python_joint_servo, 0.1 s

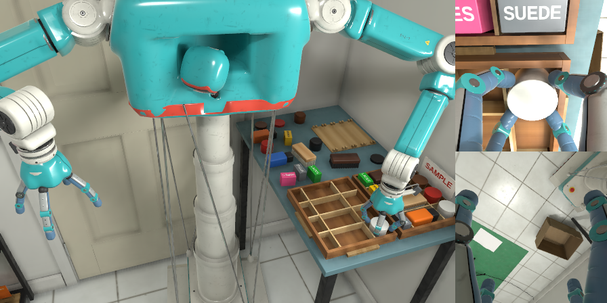R joints 37 70 -36 125 -101 98 146, 355 -333 328, 0 0 -100, 0 100 0, 126, tips 0 -73 123, 72 0 123, 0 72 123, -72 0 123. L joints 19 74 -73 103 53 -44 -78, 244 447 45, 0 0 -100, 58 81 0, 49, tips 0 32 123, 30 0 122, 0 -30 122, -32 0 122. Torso joints 657. Base. Camera 918 -69 864, -79 10 -61, 12 99 0
right.servo_j([0.638, 1.224, -0.620, 2.184, -1.755, 1.709, 2.544])
right.gripper.move(0.126)
right.move_thumb(0.000, -0.073, 0.123)
right.move_index(0.072, 0.000, 0.123)
right.move_middle(0.000, 0.072, 0.123)
right.move_ring(-0.072, 0.000, 0.123)
left.servo_j([0.328, 1.291, -1.277, 1.803, 0.923, -0.776, -1.369])
left.gripper.move(0.049)
left.move_thumb(0.000, 0.032, 0.123)
left.move_index(0.030, 0.000, 0.122)
left.move_middle(0.000, -0.030, 0.122)
left.move_ring(-0.032, 0.000, 0.122)
torso.move(0.657)
base.move(0.000, 0.000, 0.000)

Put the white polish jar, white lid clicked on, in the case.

left.servo_j([0.333, 1.311, -1.272, 1.832, 0.930, -0.789, -1.364])
left.gripper.move(0.060)
left.move_thumb(0.000, 0.039, 0.124)
left.move_index(0.037, 0.000, 0.123)
left.move_middle(0.000, -0.038, 0.123)
left.move_ring(-0.039, 0.000, 0.123)
